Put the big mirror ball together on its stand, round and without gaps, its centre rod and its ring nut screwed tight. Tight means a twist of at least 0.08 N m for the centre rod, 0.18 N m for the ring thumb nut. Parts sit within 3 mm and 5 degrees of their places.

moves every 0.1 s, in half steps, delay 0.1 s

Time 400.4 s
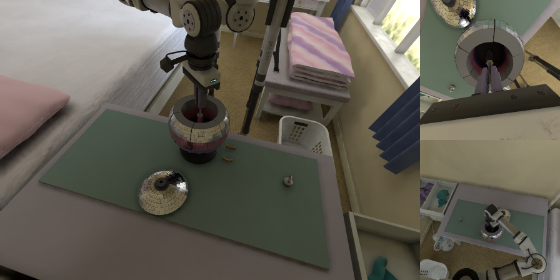C550 R498596364502600502446499584007e442544434

R500500500502528502500
R500500500502528502500
R500500500502530502500
R502500500502530502500
R500500500502528502500
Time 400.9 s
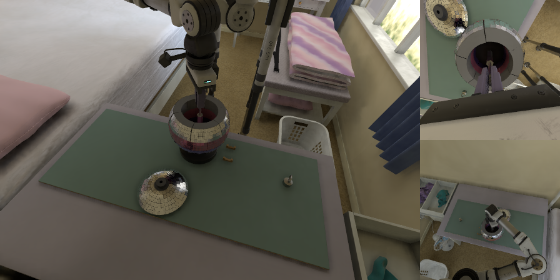C550 R498596363502600502468499595007e443541435

R500500502500528502500
R500500502500528502500
R500500500502528502500
R500500500502528502500
R500500500500490500500
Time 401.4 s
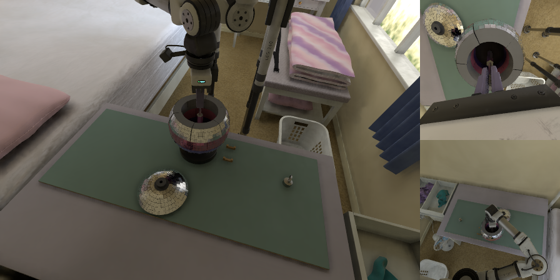C550 R498596364502600501493499600007e443539436

hold
hold
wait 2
R500500500500500500507
hold
hold
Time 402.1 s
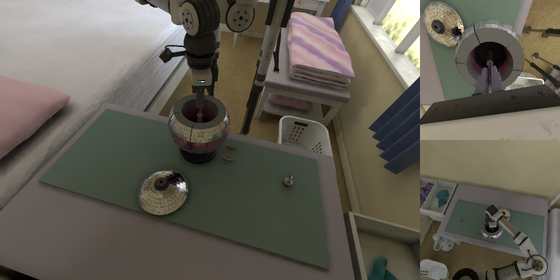C550 R498596364502600500488500599007e443539436

hold
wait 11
R500500500500500502500
hold
R500500500500500502500
R498500500500500502500
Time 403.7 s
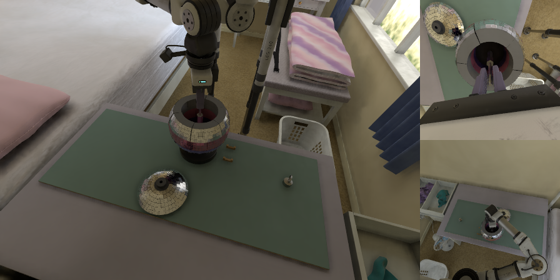C550 R498596364501600501488500599014e443539436

hold
R500500500500500502500
hold
hold
hold
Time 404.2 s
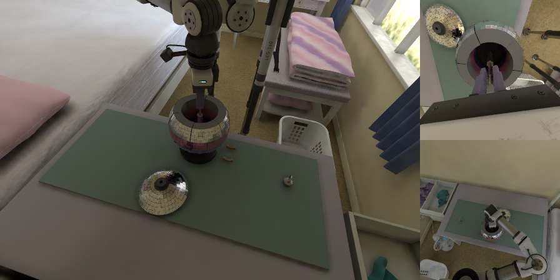C550 R497596364500600501488499599014e443538435

R500500502500486500500
R500500502500462500500
R500500500500442500500
R502500500502434498500
R502500500500432498500
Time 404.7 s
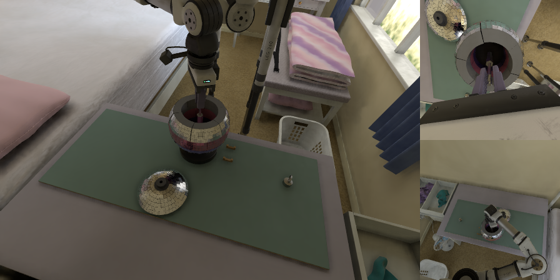C550 R497596364500600501467499594014e443540435

R500500500500434500500
R500500500500448500500
R502500500500472500500
hold
R500500500
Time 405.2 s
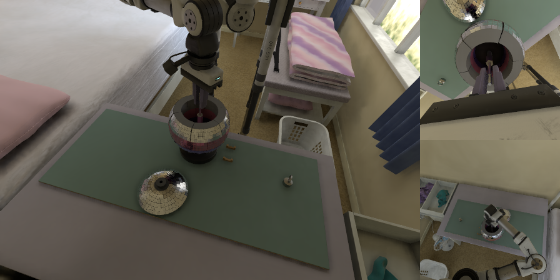C550 R498596364500600501427499569014e442543434

hold
hold
hold
hold
R500500500500500500486
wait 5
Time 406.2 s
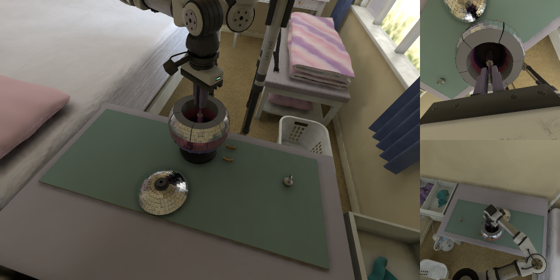C550 R498596364500600501427499568008e442543434

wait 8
R498500500500500500500
hold
hold
R500500500
hold
hold
R500500500500506500500
R500500500500514500500
R500500500500520500500
R500500500500520500500
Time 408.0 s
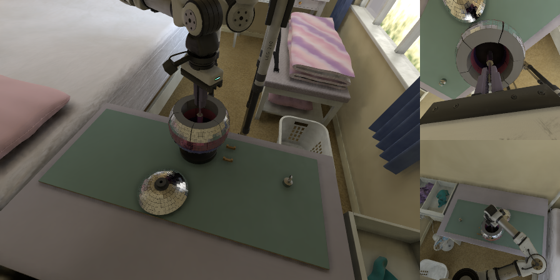C550 R498596364500600500430500571007e442543435

R500500500500514500500
R500500500500510500500
R500500500500508500500
R500500500500508500500
R500500500500508500500
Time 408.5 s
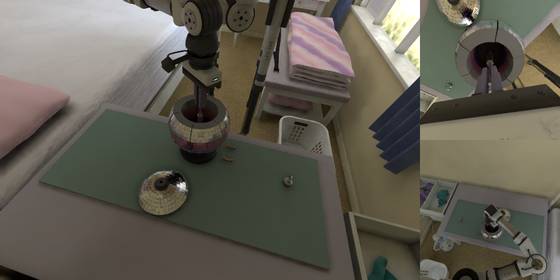C550 R498596364501600500439500579007e443542435

R500500500500508500500
R498500500500508500500
R498500500500508502500
R500500500500498500500
hold
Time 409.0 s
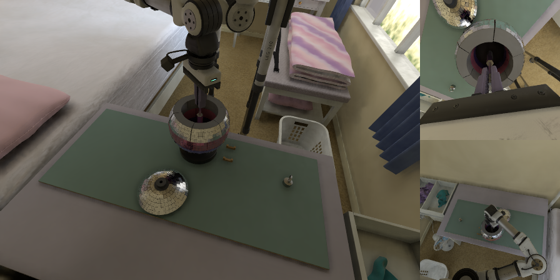C550 R498596364500600500444500583007e443541435

hold
hold
hold
R500500500500500500514
R500500500500500500507
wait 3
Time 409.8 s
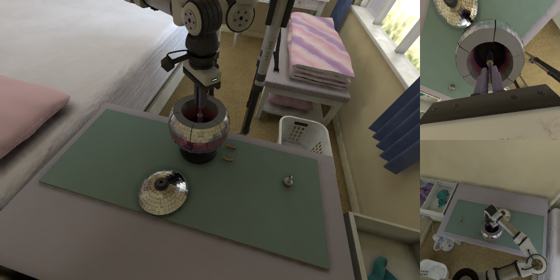C550 R498596364501600500443500582015e443542435

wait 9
R500500500500500500522
hold
hold
hold
hold
hold
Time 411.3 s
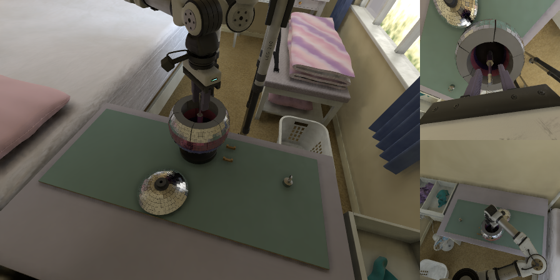C550 R498596364501600500443500582036e443542435

R500500500498498502500
R500500498495496505500
R500500500491492510500
R498502500490490512500
R498502502488490514500
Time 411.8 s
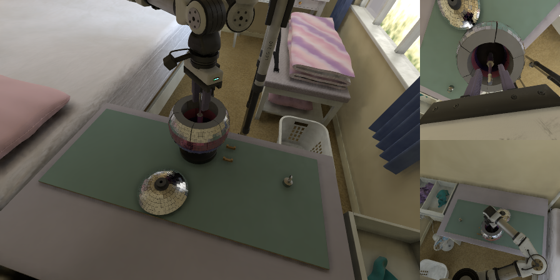C550 R498596364496600496439501580036e443541435

R498502500486490514500
R500500500486490514500
R500500498486488514500
R500500500488488514500
R500500500488490512500
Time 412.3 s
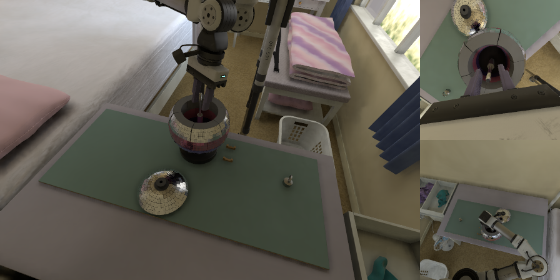C550 R498596363485597484432501573036e443538437

R500500500486490512500
R500500498486490514500
R500500498486488514500
R502498498488488514500
R502498500488490512500
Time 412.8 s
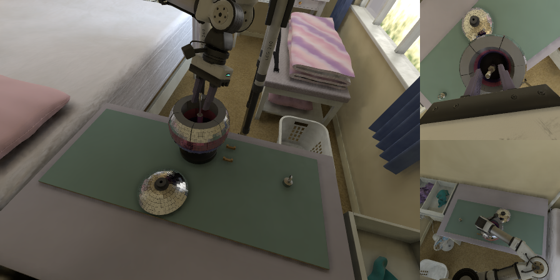C550 R498596363475593471425501566036e443535439

R502498500491494510500
R500504500495498505500
R498510500498498502500
R498518500
R498522500
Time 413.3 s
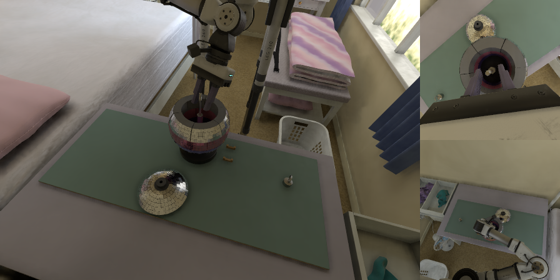C550 R498597363471589465422500563036e444534439

R500524500
R500522500
R502520500
R502518500
R500514500
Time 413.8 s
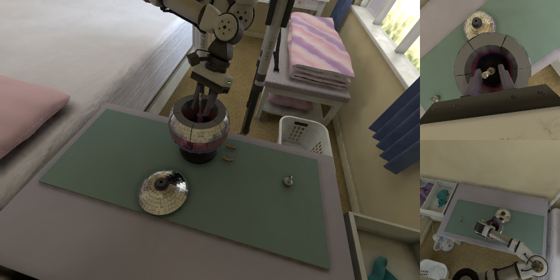C550 R498603363471589465422500563036e443537438

R500512500
R500508502
hold
hold
hold
R500506498
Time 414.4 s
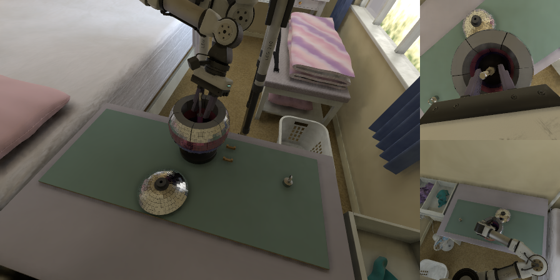C550 R498605363471589465422500563036e443538437

R498512498500502500496
R498516498
R498516500500502500491
R500514500
R500512502500500500496
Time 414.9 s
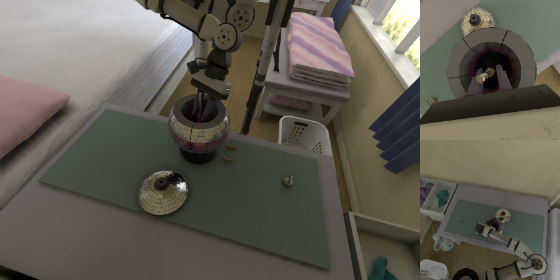C550 R497608363471589465423500564027e443539437

R500510502
R498506502
hold
R500500500
R500500500498500500476
